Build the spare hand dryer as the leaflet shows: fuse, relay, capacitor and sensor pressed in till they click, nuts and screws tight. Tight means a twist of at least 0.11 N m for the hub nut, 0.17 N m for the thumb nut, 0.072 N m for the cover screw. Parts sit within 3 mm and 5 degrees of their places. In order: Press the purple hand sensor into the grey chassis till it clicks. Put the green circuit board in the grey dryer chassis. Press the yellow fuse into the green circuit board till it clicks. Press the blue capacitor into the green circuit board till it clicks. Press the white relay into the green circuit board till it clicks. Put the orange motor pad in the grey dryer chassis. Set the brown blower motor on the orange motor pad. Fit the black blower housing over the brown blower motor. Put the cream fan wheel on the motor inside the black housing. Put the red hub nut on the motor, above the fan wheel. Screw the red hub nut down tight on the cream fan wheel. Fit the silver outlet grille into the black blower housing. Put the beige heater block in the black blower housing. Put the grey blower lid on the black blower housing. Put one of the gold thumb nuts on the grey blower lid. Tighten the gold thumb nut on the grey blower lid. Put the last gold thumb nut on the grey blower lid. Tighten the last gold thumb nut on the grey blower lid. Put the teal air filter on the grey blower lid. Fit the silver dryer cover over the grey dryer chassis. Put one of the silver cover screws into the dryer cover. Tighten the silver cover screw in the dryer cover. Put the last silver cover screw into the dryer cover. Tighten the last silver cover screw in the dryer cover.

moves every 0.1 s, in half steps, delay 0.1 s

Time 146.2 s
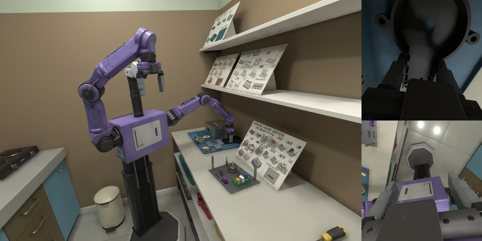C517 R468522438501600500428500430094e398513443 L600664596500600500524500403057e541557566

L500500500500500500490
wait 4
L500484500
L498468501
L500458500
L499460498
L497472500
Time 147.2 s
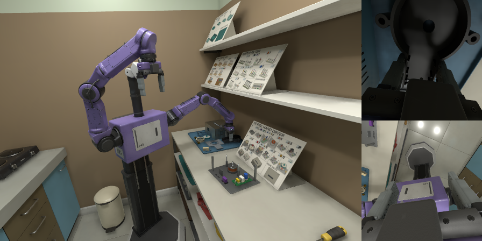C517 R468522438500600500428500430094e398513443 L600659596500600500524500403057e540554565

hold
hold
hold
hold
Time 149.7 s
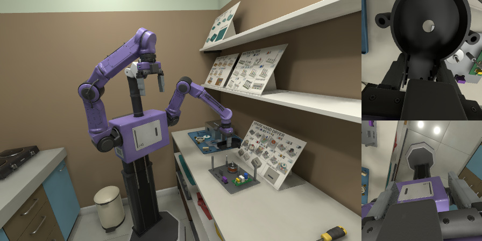C517 R468522438500600500428500430094e398513443 L568632505500600501532501405057e503524512

L450512359498496501500
L454522375498496501500e482518461
L465532404e498518474
L476536433
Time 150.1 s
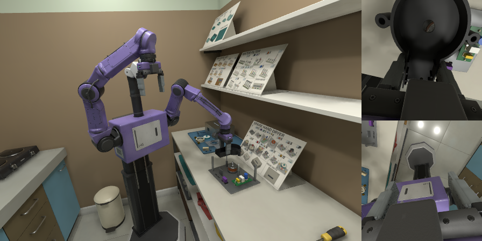C517 R468522438501600500428500430094e398513443 L562634487500600501534501406057e498527504

L489528464
L494516482
hold
hold
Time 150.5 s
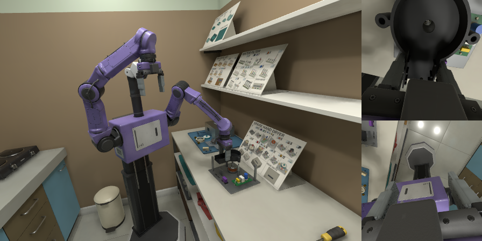C517 R468522438500600500428500430094e398513443 L559638481500600500534500406057e500528503

hold
hold
L500508500
L500516503499500498500
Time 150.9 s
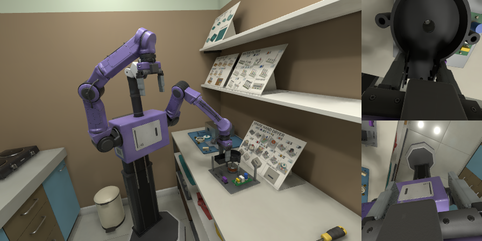C517 R468522438501600500428500430094e398513443 L559638481500600500534500406057e500528503

L500522503
L498522501
hold
L500508500
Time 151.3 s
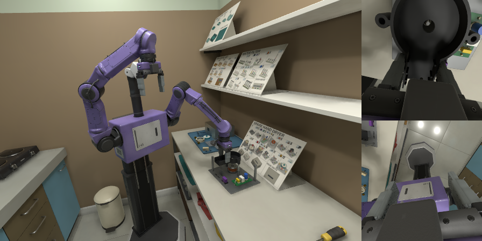C517 R468522438501600500428500430094e398513443 L559641481500600500534500406057e501529502

hold
hold
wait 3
L500514500
L500530500
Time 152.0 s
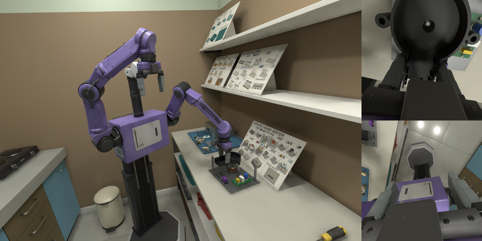C517 R468522438501600500428500430094e398513443 L559642481500600500534500406057e501530502

L500544500
L500550500
L500548500
L500542500
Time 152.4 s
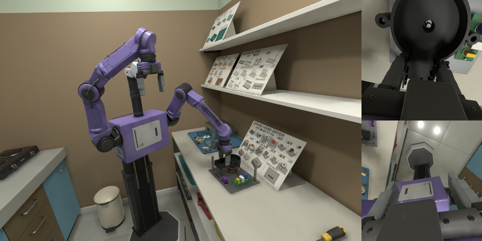C517 R468522438501600500428500430094e398513443 L559648481500600500534500406057e505533500

L500528500
hold
hold
hold
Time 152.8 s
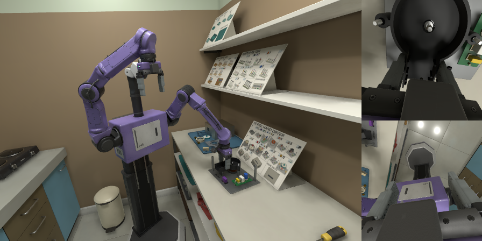C517 R468522438501600500428500430094e398513443 L559653481500600500534500406057e507535499

hold
L500502500500500500514
L500502500500500500513
L500502500
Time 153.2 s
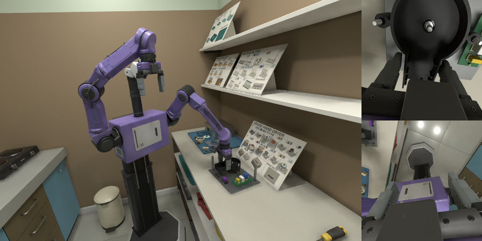C517 R468522438501600500428500430094e398513443 L559653481500600500534500406070e507535499

hold
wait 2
L498474501
L499450506500498500497
L504432522500498500507
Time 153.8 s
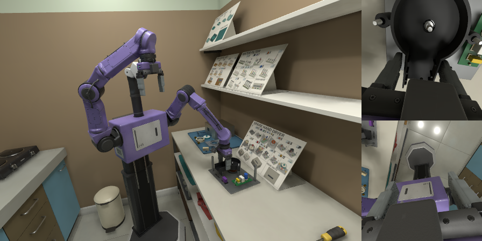C517 R468522438500600500428500430094e398513443 L559650481500600500535499406067e506533500

L508432546500496500494
L516448580500494500500
L522466612500490500493
L523484638501488502500
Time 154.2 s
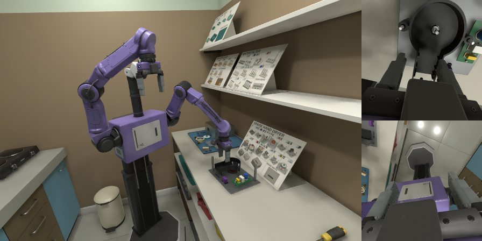C517 R468522438501600500428500430094e398513443 L561641490501600499537499407054e503527507

L520494651501488502493
L515500657501488502500e526480563
L509504659500488500493
L503508658502486499500
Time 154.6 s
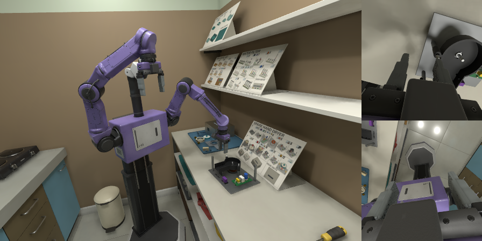C517 R468522438501600500428500430094e398513443 L564641514500600499543499410040e508524517

L499512659502486499492
L493516658503486500500
L489516659503486500500
L480518657501486502500
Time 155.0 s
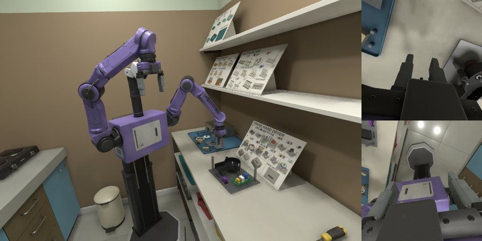C517 R468522438501600500428500430094e398513443 L564643541500600499550499414032e512522528

L476518658502486499500
L468518657502486499500
L462518656502486499503
L455518653503488500500e518508566
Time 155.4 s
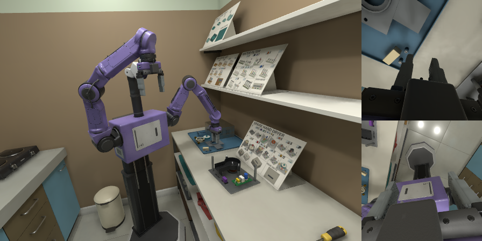C517 R468522438501600500428500430094e398513443 L560645562501600499556499417035e515522542

L451518651503488500495e523514550
L446518650503488500500e529520536
L442516648503486500500e533526535
L436516647503486500500e536530536
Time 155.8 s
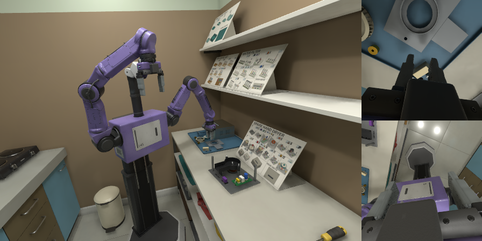C517 R468522438501600500428500430094e398513443 L551649587500600499562499422030e519524550

L431514644503486500500e538536539
L429514638502488499500e541542537
L431512626502488499500e541546537
L442510604e533538535
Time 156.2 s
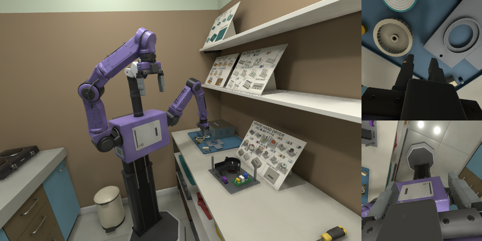C517 R468522438501600500428500430094e398513443 L541651606500600499567499425030e525530556

L456508576503494500500
L473504544
hold
hold
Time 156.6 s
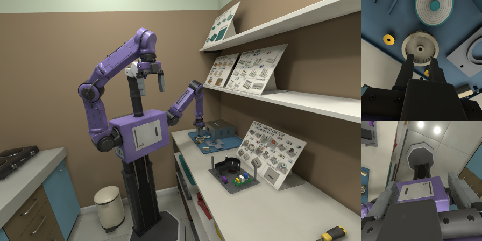C517 R468522438501600500428500430094e398513443 L536652615500600500569500427030e527533561

hold
hold
hold
L501524502e511516509
L503546500e522532516
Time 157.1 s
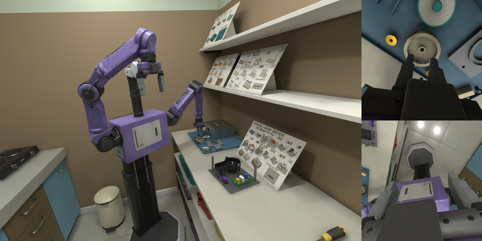C517 R468522438501600500428500430094e398513443 L535652616500600500569500427030e527534561

L503566500e527542527
L503570500e523542532
L500564500
L500554500
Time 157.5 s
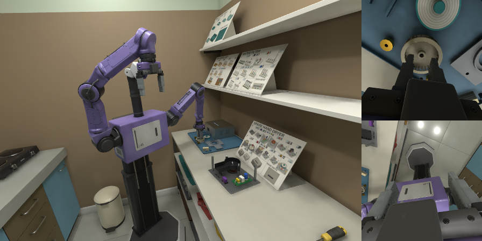C517 R468522438501600500428500430094e398513443 L536662616500600500569500427030e531540565

L499534498
L499518498
hold
L500502500500498500470
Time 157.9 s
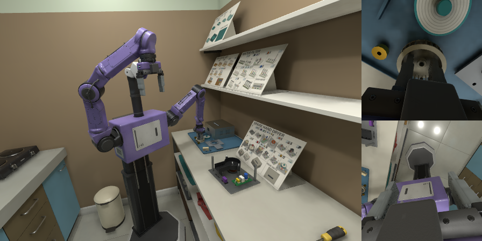C517 R468522438501600500428500430094e398513443 L536667616500600500569500427030e532542568

hold
hold
hold
hold
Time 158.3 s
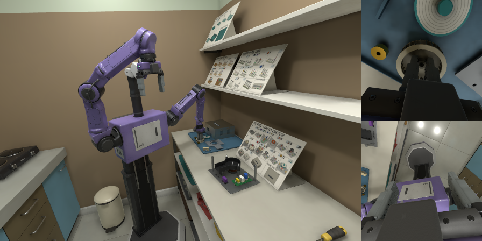C517 R468522438501600500428500430094e398513443 L536667616500600500569500428016e532543568

hold
L500482500
L500466500
L500456500
L499458498
L497472500
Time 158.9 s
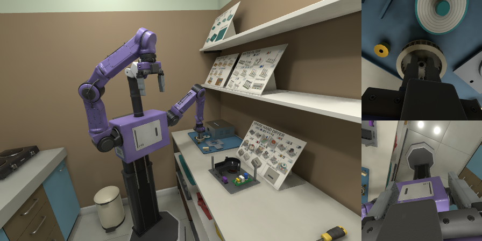C517 R468522438500600500428500430094e398513443 L536662616500600500569500428016e531540565

L500484500
hold
hold
hold
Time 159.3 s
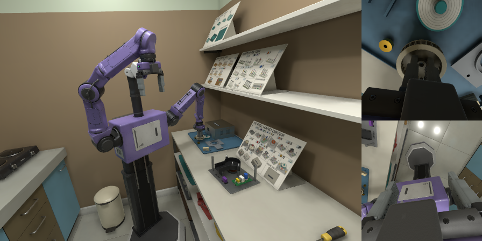C517 R468522438501600500428500430094e398513443 L536660616500600500569500428016e531539564

hold
L502480486500502500500
L507464473
L517456441500506500500
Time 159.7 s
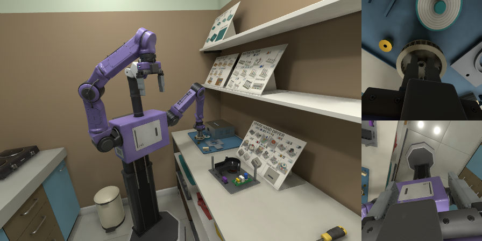C517 R468522438501600500428500430094e398513443 L536658614500600500569500427016e530537562

L524458411500508500500
L532464383500510500500e481462402
L537470370500512500500e477466393
L538474361497512500500e472472389
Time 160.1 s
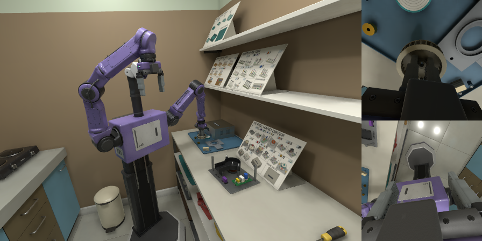C517 R468522438501600500428500430094e398513443 L541651599500600501566500424016e527531548

L539476359497514500500e466476391
L540476358497514500500
L540476358498514501500
L540476358498512501500
